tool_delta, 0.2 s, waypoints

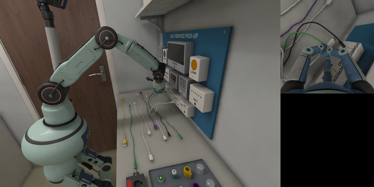R 106 416 917, 3 82 57, 89 -29 36, 5, tips 0 -9 147, -10 -5 127, -8 6 148. Base. Camera 539, -4 42 91, 100 9 0

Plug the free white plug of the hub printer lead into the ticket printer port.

R500500499500500501495t500505498i500500500m506494495 B500500500
